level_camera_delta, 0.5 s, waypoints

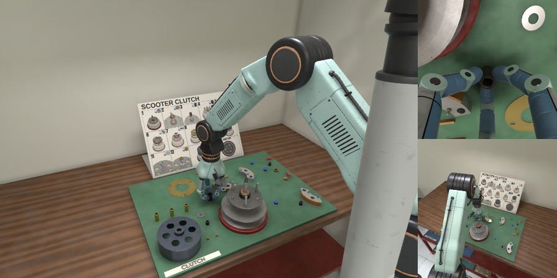R 12 617 735, 0 100 0, -96 0 26, 14, tips 0 -15 146, 13 8 147, -13 7 147. Base. Camera 654, 1 48 88, 100 -1 0

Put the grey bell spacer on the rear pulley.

R500476497500500500486t500508496i488493493m511494494 B500500500
